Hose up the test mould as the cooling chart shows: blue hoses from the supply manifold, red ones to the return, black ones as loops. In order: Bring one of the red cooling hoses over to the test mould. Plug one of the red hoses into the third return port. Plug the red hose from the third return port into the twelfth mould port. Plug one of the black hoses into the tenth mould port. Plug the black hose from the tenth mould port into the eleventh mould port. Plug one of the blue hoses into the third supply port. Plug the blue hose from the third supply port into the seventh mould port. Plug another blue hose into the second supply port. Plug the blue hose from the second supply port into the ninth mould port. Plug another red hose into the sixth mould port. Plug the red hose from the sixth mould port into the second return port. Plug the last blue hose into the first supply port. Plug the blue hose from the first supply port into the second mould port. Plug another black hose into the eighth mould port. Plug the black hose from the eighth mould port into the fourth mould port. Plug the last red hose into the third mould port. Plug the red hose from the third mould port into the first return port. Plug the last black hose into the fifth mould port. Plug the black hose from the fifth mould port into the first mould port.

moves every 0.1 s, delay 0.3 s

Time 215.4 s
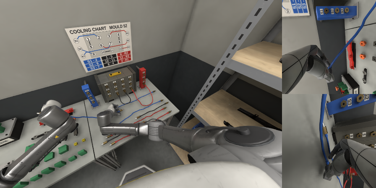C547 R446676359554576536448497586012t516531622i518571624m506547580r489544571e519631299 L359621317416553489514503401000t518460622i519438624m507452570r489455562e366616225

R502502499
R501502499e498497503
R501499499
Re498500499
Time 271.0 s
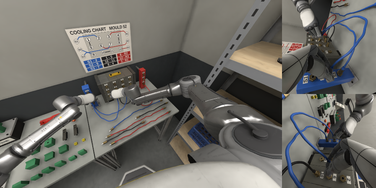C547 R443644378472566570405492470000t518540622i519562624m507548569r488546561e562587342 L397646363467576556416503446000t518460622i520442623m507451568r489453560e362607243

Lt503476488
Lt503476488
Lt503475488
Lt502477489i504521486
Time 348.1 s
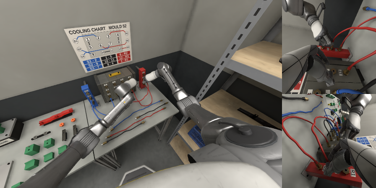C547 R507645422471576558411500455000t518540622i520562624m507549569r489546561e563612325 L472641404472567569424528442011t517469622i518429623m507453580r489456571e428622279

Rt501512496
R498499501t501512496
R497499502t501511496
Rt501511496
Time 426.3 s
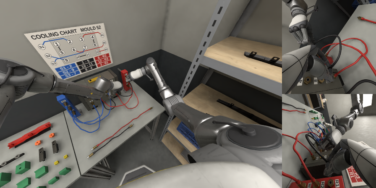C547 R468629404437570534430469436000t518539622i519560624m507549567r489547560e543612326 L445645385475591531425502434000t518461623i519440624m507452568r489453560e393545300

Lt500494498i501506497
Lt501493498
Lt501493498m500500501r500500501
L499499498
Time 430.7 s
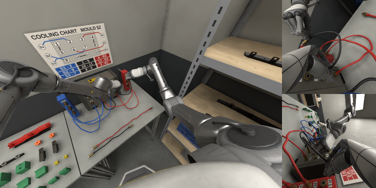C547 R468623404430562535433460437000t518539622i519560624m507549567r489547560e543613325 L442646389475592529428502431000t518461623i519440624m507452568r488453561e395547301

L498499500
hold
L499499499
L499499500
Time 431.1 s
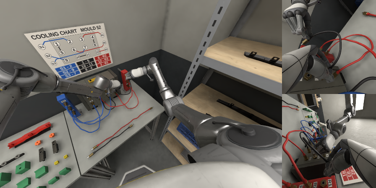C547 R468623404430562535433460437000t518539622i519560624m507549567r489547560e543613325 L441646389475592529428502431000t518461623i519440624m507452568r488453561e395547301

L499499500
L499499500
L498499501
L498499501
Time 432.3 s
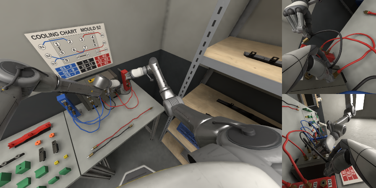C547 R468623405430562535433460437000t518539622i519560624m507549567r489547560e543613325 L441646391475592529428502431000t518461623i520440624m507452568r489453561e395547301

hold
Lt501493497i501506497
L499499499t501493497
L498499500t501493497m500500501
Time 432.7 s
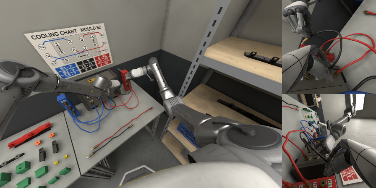C547 R468623405430562535433460437000t518539622i519560624m507549567r489547560e543613325 L441646390475592529428502431000t518461623i520440624m507452568r489453560e395547301

Lr500500501
L498499501t501491497i501507496
Lt501490497i501509496
L497499502t501489496i501510495m500500499
Lt501488496i502511495r500500499
L497499501t501486495i502512494
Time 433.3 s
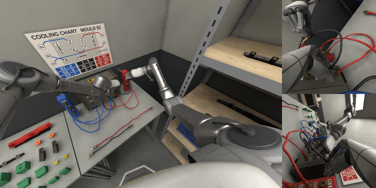C547 R467623405430562535433460437000t518539622i519560624m507549567r489547560e543613326 L440646391475592529428502431000t518462623i519440624m507452568r489453561e395547301

L497499501t502486495
L496499501t502486495
L496499502t502486495
Lt502486495
L495499503t502486495
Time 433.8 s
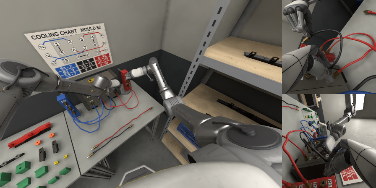C547 R467623405430562535433460437000t518539622i519560624m507549567r489547560e543613325 L440646391475592529428502431000t518462623i519441624m507452567r489453560e396547301

Lt502486495
L499499499t502486495
L500499498t502486495
Lt502486494
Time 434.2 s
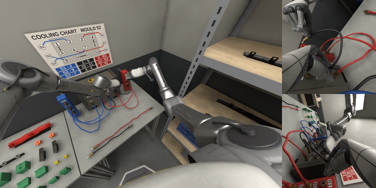C547 R467623405430562535433460437000t518539622i519560624m507549567r489547560e543613326 L440646392475592529428502431000t518462623i519441624m507452567r489454560e396548302

Lt502486494
Lt502486494
Lt502486494
Lt501488496i502510495
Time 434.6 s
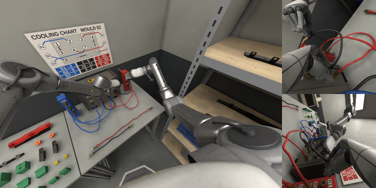C547 R468624405430562535433460437000t518539622i519560624m507549567r489547560e543613325 L440647391475592529428502431000t518462623i519441624m507452567r489454560e396547301

L499499499t501490497i502508496
Lt501489496i502510495
L499499500t501488496
L498499501t501486494i502513493
L497499501t502484493i503515492
L496499502t502482492i503517490
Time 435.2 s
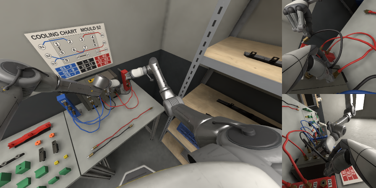C547 R468623405430562535433460437000t518539622i519560624m507549567r489547560e543613325 L440646392475592529428502431000t518461623i519440624m507452567r489454560e396547301

Lt502480491i504518489
L495499503t502477490i504520487
Lt503477490i504521487
L495499504t503477490
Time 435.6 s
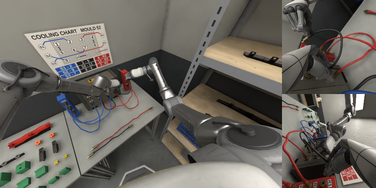C547 R467623405430562535433460437000t518539622i519560624m507549567r489547560e543613326 L439646392475592529428502431000t518461623i520441624m507452567r489454560e396548302

L495499504t503477490
L494498505t503476489
L493498505t503476489
Lt503476489
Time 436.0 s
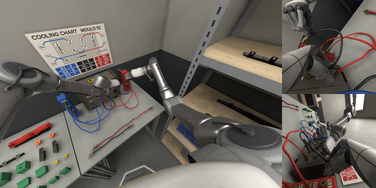C547 R467623405430562535433460437000t518539622i519560624m507549567r489547560e542613326 L439647392475593529428502431000t518462623i519441624m507452567r489454560e396548302

Lt503476490
Lt503476490
Lt503476490
Lt503476489
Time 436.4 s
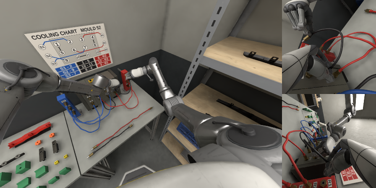C547 R467623405430562535433460437000t518539622i519560624m507549567r489547560e542613326 L439646393475593529428502431000t518462623i519441624m507452567r489454560e396548302

Lt503477489
Lt503477489
L496499502t503476489
L496499501t503476489
L497499500t503476489
L498499499t503477489
L499499498t503477489
L499499497t503477489
L500499496t503477489
L501499496t503477489
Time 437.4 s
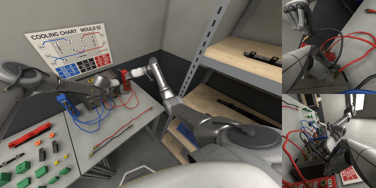C547 R467624405430562535433460437000t518539622i519560624m507549567r489547560e543613326 L439646393475592529428502431000t518461623i519441624m507452567r489454560e396548301

L501499496t503477489
Lt503477489
L501499496t503477489
Lt503477489
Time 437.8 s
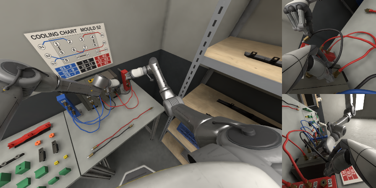C547 R468624404430562535433460437000t518539622i519560624m507549567r489547560e543613325 L439646392475592529428502431000t518461623i519441624m507452567r489454560e396547301

Lt503477489
Lt503477489
Lt503477489
Lt503477489
Lt503477490
L501499497t502485493i503513491m500500502r501501503
L500499498t500498497i500500497m500501504r501503507
Lt499506499i499491499m500501507r500502506
Lt499507500i498490500m500502509r500501506
Lt499507500i499491501m500500504r500500505
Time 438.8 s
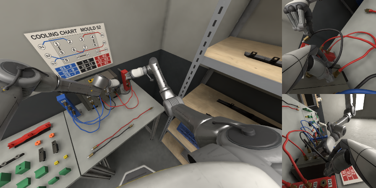C547 R468624404430562535433460437000t518539622i519560624m507549567r489547560e543613325 L439646392475592529428502431000t518461623i520440624m507452568r489454562e396547301

Lt499503500i499497500m500500502
Lm499499504
Lt500499500i500501500
Lm500500502
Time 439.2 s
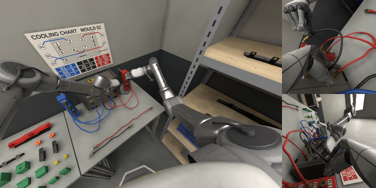C547 R468623404430562535433460437000t518539622i519560624m507549567r489547560e543613325 L439646392475592529428502431010t517468622i518430624m507453576r489456570e396547301

Lm500500501
L500498498
L500494498
L501489497
L502484495
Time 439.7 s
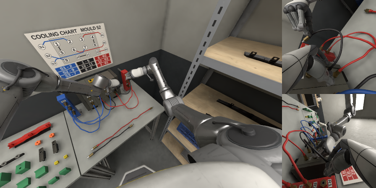C547 R468623404430562535433460437000t518539622i519560624m507549567r489547560e543613325 L439646392475592529428502431010t517468622i518430624m507453580r489456571e396547301

L502481494
L501480494501500501500
L500481492502501501500
L497481491503501501500
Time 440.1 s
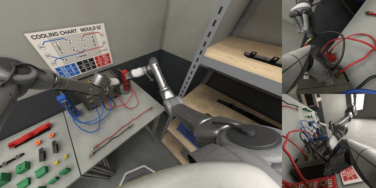C547 R468624404430562535433460437000t518539622i519560624m507549567r489547560e543613325 L440642391475592529428502431010t517468622i518430624m507453580r489456571e395544301

R499499497 L494482489504501501500
R496499494500500497500 L492483488505501501500
R492500491501500495500 L491484487505502501500
R488500487501500493500 L490485486506502502500
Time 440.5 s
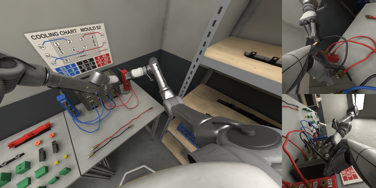C547 R468623404430562535433460437000t518539622i519560624m507549567r489547560e543613325 L439634389474591533427503432010t517468622i518430624m507453580r489456571e392538299

R486502484501500491500 L490485486506502502500
R485502484500500490500 L489487487506501502500
R485502484500500490500 L489489488506501502500
R485501484501500490500 L487494488507500502500
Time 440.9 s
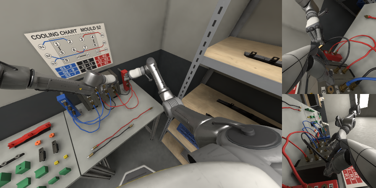C547 R464624401435567536430466437000t518539622i519560624m507549567r489547560e542614324 L436628384472587541425507434010t517468622i518430624m507453580r489456571e383536293

R485502484501500490500 L485496488507499501500e482512486
R484502485501500490500 L483499488507499501500
R483503487500500491500 L483501488507499502500
R483503489500500492500 L482502488508498502500
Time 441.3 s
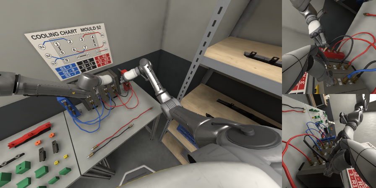C547 R459626395446575537426477437000t518539622i519560624m507549567r489547560e540616323 L431624380470582549425511435010t517468622i518430624m507453580r489456571e375538287

R483504490500501492500e492491504 L482501489508498502500
R483505491500501493500e495490506 L482501488507498502500
R484505492500501494500 L483501488507499501500
R486505493500501495500 L485502490507499501500
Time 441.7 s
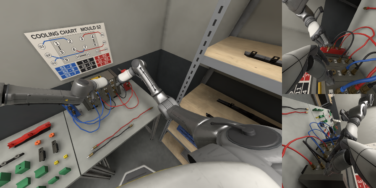C547 R452627391456582537424487437000t518539622i519560624m507549567r489547560e536615323 L423624376468576556426516435010t517468622i518430624m507453580r489456571e367543280

R487503494501501496500 L487501492506499501500
R490503495501501497500e494493504 L491501494504499501500
R494502496500500498500 L494501496503499501500
R499500498500500499500
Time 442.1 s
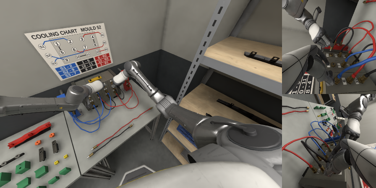C547 R446630388464585538422494438000t518539622i519560624m507549567r489547560e533613324 L416625373465570563427521435010t517468622i518430624m507453580r489456571e361550272

hold
hold
hold
R501499499
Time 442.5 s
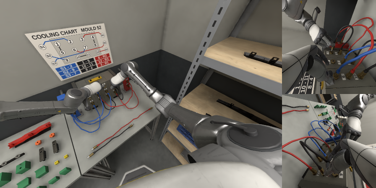C547 R443632387466586538421496438000t518539622i519560624m507549567r489547560e532612325 L414625372464567565427523435010t517468622i518430624m507453580r489456571e359554269

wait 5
R502499499 L502499499
R503499500
L502498499
hold
hold
R499498499498502498500
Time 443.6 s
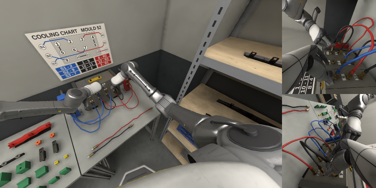C547 R443632387466586538421496438000t518539622i519560624m507549567r489547560e532612325 L414625372464567565427523435010t517468622i518430624m507453580r489456571e359554269

R498498500496503497500 L501499499
R498497501496503497500
R498497502496503497500
R498497502496503496500e494486509
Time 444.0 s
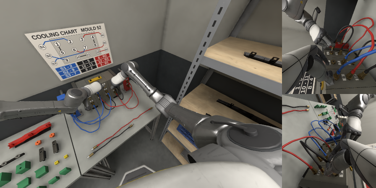C547 R443632387467587538421496439000t518539622i519560624m507549567r489547560e532611325 L414625372464567565427523435010t517468622i518430624m507453580r489456571e359553269

R498497501496502496500
hold
R500498499499501500500
hold
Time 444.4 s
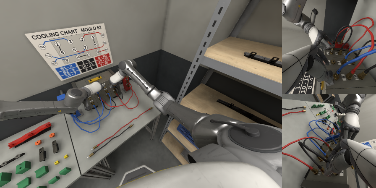C547 R442631388473590533418497443000t518539622i519560624m507549567r489547560e529607327 L414625372464567565427523435010t517468622i518430624m507453580r489456571e359553269

hold
hold
hold
R501499501
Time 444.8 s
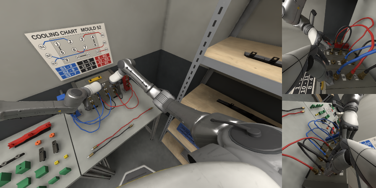C547 R442631389476592532417497444000t518539622i519560624m507549567r489547560e529606328 L414625372464567565427523435010t517468622i518430624m507453580r489456571e359553269

hold
R500499501
hold
R500499500
R501499500
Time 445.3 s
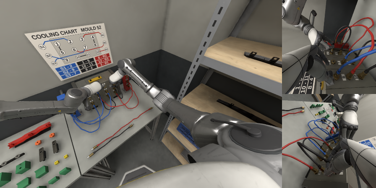C547 R442631389476592532417497444000t518539622i519560624m507549567r489547560e528605329 L414625372464567565427523435010t517468622i518430624m507453580r489456571e359553269

R501499500
R501499501
R500499501
R499498501
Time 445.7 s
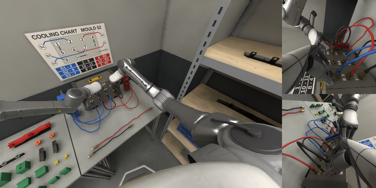C547 R441631390476592532417497444000t518539622i519560624m507549567r489547560e528605329 L414625372464567565427523435010t517468622i518430624m507453580r489456571e359553269

R499498501
hold
R500499501
R501499499
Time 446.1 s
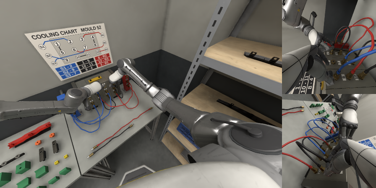C547 R441631390476592532417497444000t518539622i519560624m507549567r489547560e527604329 L414625372464567565427523435010t517468622i518430624m507453580r489456571e359553269

hold
hold
hold
hold
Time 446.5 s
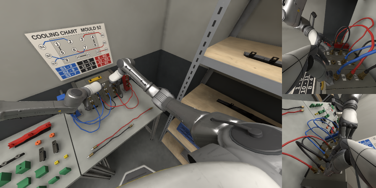C547 R441631391476592532417497444000t518539622i519560624m507549567r489547560e527604329 L414625372464567565427523435010t517468622i518430624m507453580r489456571e359553269

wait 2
R501499500
R500499500
R499499501e499492505
hold
R499499502e501490506
